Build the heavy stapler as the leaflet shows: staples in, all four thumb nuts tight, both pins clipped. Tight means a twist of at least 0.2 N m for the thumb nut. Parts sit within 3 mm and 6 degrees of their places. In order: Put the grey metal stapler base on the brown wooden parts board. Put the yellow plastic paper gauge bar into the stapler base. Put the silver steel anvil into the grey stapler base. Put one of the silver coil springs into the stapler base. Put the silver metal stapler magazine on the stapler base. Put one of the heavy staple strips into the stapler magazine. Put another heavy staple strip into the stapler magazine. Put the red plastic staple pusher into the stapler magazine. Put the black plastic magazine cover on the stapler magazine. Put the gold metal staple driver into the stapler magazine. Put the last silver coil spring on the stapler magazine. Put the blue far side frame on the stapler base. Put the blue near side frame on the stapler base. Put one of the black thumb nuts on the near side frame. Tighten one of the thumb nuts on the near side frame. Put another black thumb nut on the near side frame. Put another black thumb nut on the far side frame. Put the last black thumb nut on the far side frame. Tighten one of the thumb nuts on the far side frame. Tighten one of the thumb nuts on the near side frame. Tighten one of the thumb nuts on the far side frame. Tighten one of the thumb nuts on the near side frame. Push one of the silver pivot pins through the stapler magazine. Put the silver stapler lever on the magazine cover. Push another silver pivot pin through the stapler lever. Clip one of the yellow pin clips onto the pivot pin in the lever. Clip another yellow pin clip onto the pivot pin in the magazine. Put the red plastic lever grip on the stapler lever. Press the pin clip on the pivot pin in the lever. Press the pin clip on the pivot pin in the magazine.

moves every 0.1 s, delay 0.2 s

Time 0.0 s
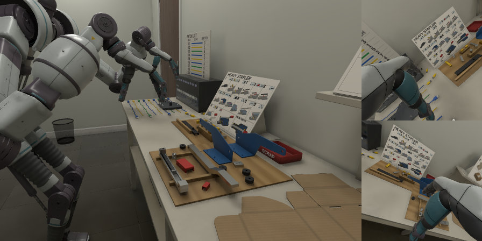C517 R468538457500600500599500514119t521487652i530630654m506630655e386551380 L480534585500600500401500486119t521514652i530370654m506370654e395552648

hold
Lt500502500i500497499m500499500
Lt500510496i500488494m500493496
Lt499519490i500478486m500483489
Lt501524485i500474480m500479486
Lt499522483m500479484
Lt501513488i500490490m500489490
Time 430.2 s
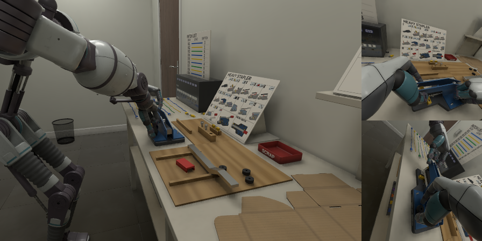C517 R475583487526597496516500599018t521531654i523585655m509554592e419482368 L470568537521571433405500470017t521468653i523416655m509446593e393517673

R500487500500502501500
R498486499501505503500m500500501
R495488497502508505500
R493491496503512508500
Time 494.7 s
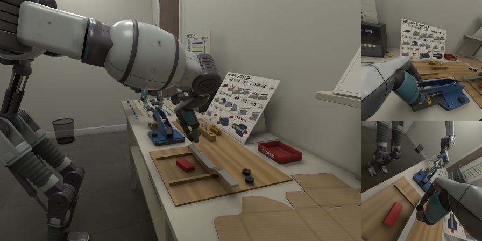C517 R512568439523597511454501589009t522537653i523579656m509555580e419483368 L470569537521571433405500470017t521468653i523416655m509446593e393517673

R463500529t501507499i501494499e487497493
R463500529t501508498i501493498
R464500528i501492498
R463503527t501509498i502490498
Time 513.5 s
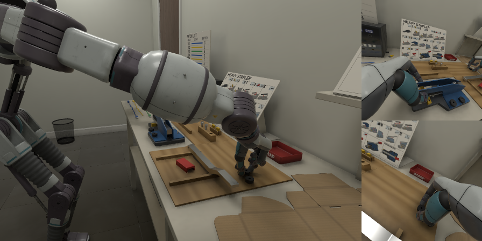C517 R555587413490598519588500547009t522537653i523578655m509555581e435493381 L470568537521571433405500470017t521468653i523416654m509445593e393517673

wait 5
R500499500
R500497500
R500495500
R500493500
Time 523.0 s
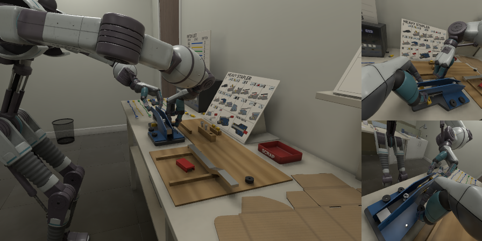C517 R495579510485598485429500570009t522537653i523578655m509556579e462492419 L470568537521571433405500470017t521468653i523416654m509445593e393517673

R500503500
R500503500
R500503499
R500503500
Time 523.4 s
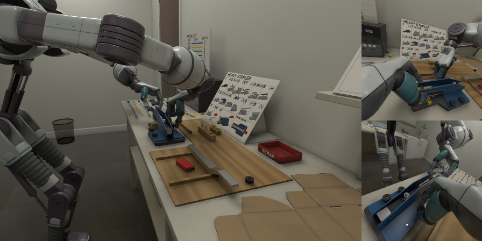C517 R495581510485598485429500570009t522537653i523578655m509556579e462493419 L470568537521571433405500470017t521468653i523416654m509445593e393517673

R500503500
R500503500
R500503500
hold
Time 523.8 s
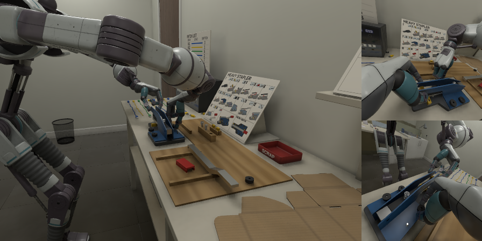C517 R495582510485598485429500570009t522537653i523578655m509556579e462493419 L470568537521571433405500470017t521468653i523416654m509445593e393517673

R500502500
hold
hold
hold
hold
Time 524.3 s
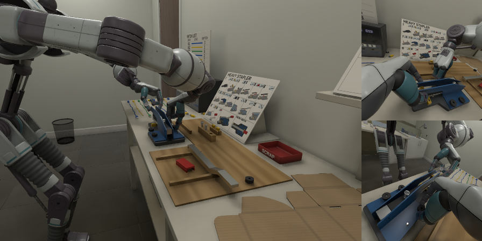C517 R495583510485598485429500570009t521537653i523578655m509556579e462494419 L470568537521571433405500470017t521468653i523416654m509445593e393517673

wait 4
R500500500500502500500t501508498i501491498
R500500499500505500500t502511497i502488497
R500500499500509500500t502512497
R500501499500512500500t502513497i502487497e494497488
R500500499500515500500i502487496
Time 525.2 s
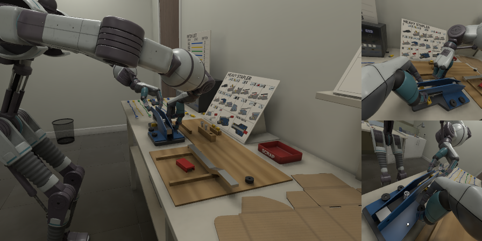C517 R495583510484598486432500573009t521538653i523578655m509556579e462494419 L470568537521571433405500470017t521468653i523416654m509445593e393517673

R500500498500516500500
R500501498501516500500
R501500498501516500500
R501500498501516500500e491497483
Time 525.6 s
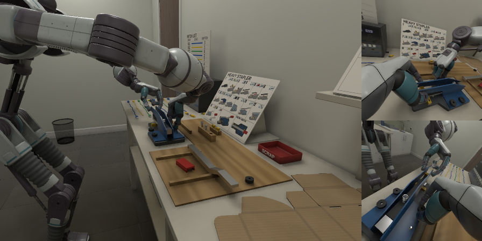C517 R495583509482598489448500585008t520538653i524577655m509556579e459493413 L470569537521571433405500470017t521468653i523416654m509445593e393516673

R501501498500516499500
R501500498500516499500
R501500498500516500500
R501500498501516500500
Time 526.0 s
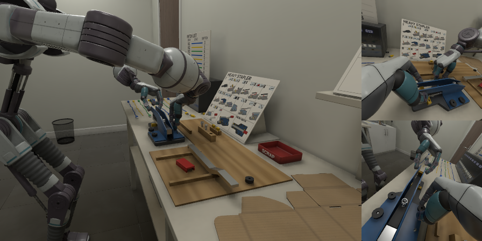C517 R495583509480598493468500595008t521538653i524578655m509556579e456492407 L470568537521571433405500470017t521468653i523416654m509445593e393516673

R501500498501517500500e491495484
R501500498501516500500
R501500498500515499500
R501500499500511499500
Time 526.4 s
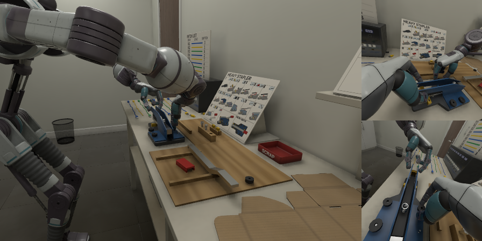C517 R495583509479598498490500599008t521539653i524578655m509556579e452491401 L470569537521571433405500470017t521468653i523416654m509445593e393516673

R501500499500508500500
hold
Rt503511497
hold
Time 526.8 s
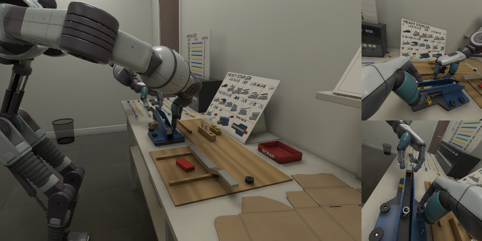C517 R495583509479598501504500600008t521539653i524578655m509556579e450490397 L470568537521571433405500470017t521468653i523416654m509445593e393517673

hold
Rt501506499i501493499
Rt499500500i500499500
Rt499499500i500501500
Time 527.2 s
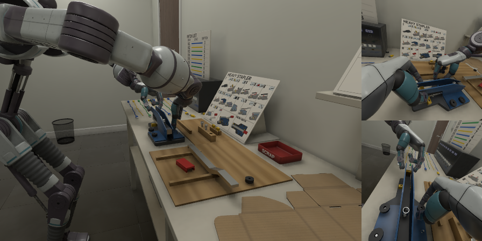C517 R496583509479598501504500600008t523538653i524579655m509556579e450490397 L470568537521571433405500470017t521468653i523416654m509445593e393517673

hold
Rt500499500i500500499
Rt500499500i500501500
Rt500495500i500504500m500500501
Rt500494500i499506500m500499506
Rm500500507
Rt499497500i499502500m500500507
Rm500500507
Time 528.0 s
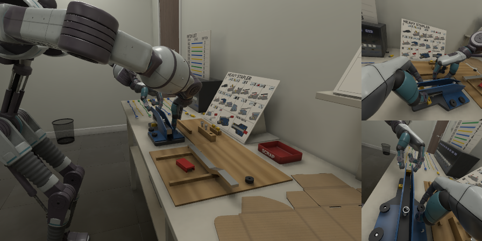C517 R496583509479598501504500600016t522533654i523584655m509555581e449490397 L470568537521571433405500470017t521468653i523416654m509445593e393517673

Ri500499500m500499506
hold
Rm499500502
Rm499500502
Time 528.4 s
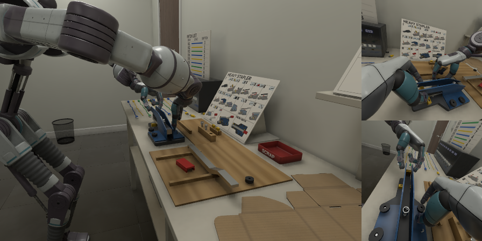C517 R496583509479598501504500600019t521531654i522586655m509555590e450490397 L470568537521571433405500470017t521468653i523416654m509445593e393517673

hold
Rm500500501
hold
R500498500
R500495500
R500490499
R500485499
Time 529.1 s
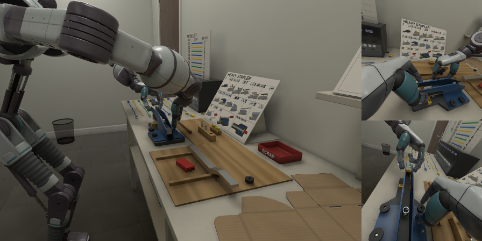C517 R496582509479598501504500600019t521531654i523586655m508554593e449490397 L470568537521571433405500470017t521468653i523416654m509445593e393517673

R503480497e498488496
R506477493
R514471485
R519469479
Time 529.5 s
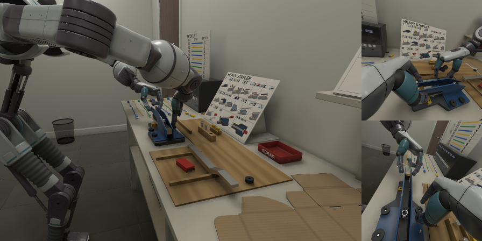C517 R496576508479598501504500600019t521531654i523586655m508554593e449487396 L470568537521571433405500470017t521468653i523416654m509445593e393517673

R524468473500502500500e493486490
R524474470500504500500
R524485465500508500500
R522496461500511500500e485498483
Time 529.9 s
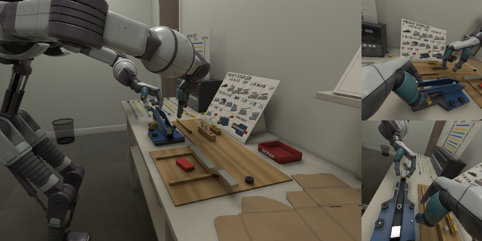C517 R504563499479598502506500600019t521531654i523586655m508554593e446482392 L470568537521571433405500470017t521468653i523416654m509445593e393516673

R522503457500514500500
R523503458500514500500
R522504458499514500500e485499485
R522503458499514500500
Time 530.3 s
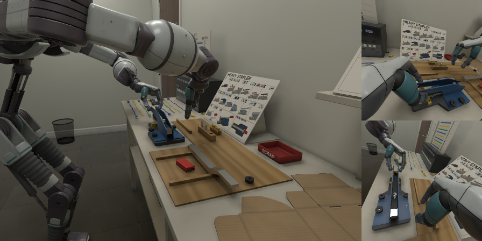C517 R513561483480598505522499598019t521531654i523586655m508554593e440480385 L470568537521571433405500470017t521468653i523416654m509445593e393516673

R522503457500514500500
R523505456500514500500e487501487
R522504456500514499500
R522503457499514499500
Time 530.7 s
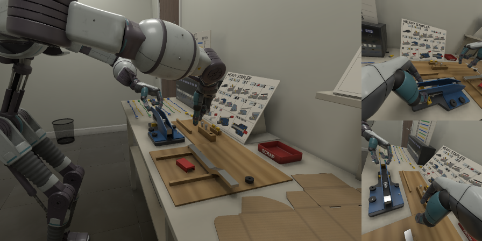C517 R522563466480598509541500591019t521531654i523586655m508554593e434481379 L470568537521571433405500470017t521468653i523416654m509445593e393516673

R523501458500515499500e490498492
R523503458500515500500
R522504457499514500500
R521506457499514500500
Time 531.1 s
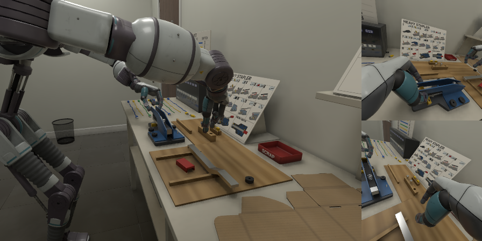C517 R531564448483598513559499581019t521531654i523586655m508554593e429481375 L470568537521571433405500470017t521468653i523416654m509445593e393517673

R522504458500514499500e496500496
R523504458500514499500
R523503458499514499500
R523504457499514500500
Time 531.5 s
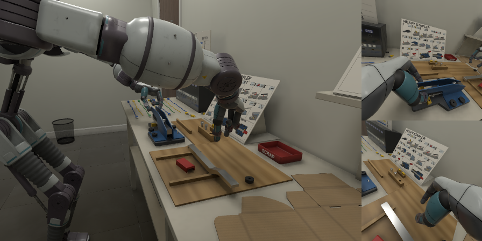C517 R540566431486598516573499568019t521531654i523586655m508554593e427482373 L470569537521571433405500470017t521468653i523416654m509445593e393516673

R522505457499514500500e502501502
R521508459499514500500
R516510468499510499500
R511515477
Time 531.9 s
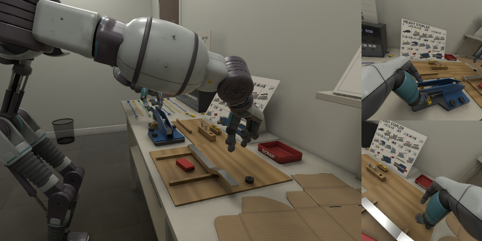C517 R549567414488598518585500552019t521531654i523586655m508554593e428483374 L470568537521571433405500470017t521468653i523416654m509445593e393517673

R507518484
R505519488
R503520490
R503518491e506508506
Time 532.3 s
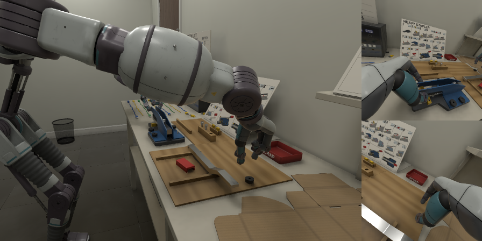C517 R553573404490598519588500547019t521531654i523586655m508554593e430486376 L470568537521571433405500470017t521468653i523416654m509445593e393517673

R502516495
R501513499
R500509501
R500505500
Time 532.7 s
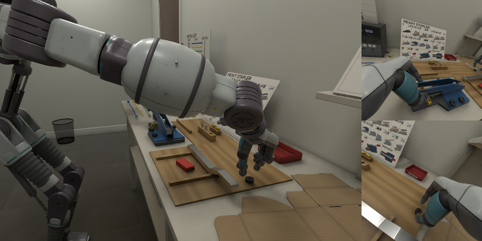C517 R554580401490598519588500547019t521531654i523586655m508554593e432490378 L470568537521571433405500470017t521468653i523416654m509445593e393517673

hold
hold
hold
hold
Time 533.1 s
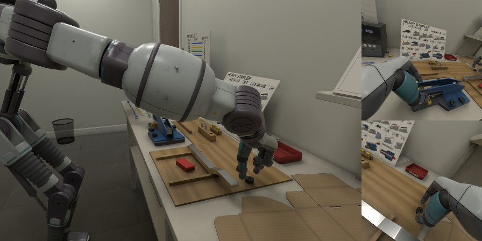C517 R554582401490598518588500547019t521531654i523586655m508554593e433492379 L470568537521571433405500470017t521468653i523416654m509445593e393517673

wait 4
R500501499
R500503499
R500506500
R500508501
R500508500
R501507500
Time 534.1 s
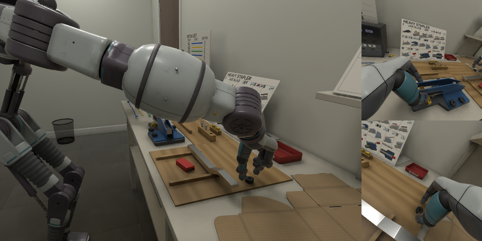C517 R554583401491598518588500547019t521531654i523586655m508554593e433492379 L470568537521571433405500470017t521468653i523416654m509445593e393517673

R501505500
R500505500
R500504500
hold
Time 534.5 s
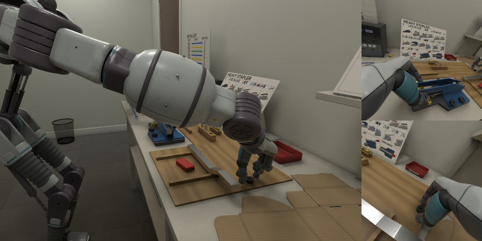C517 R555586401490598518588500547019t521531654i523586655m508554593e433494380 L470568537521571433405500470017t521468653i523416654m509445593e393517673

hold
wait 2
Rt500505500i500495500
Rt500506500i500493500
Rt500506500
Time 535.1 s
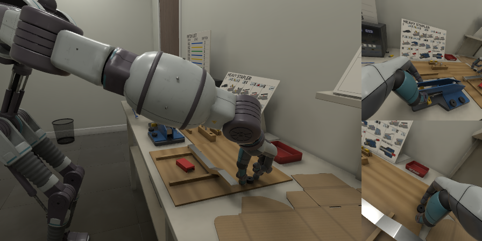C517 R555587401490598518588500547019t521531654i523586655m508554593e434494380 L470568537521571433405500470017t521468653i523416654m509445593e393517673

Rt500505500i501493500
Rt500505500i501493500
Rt500501499i500497499
Rt501504498i501495498m500500499
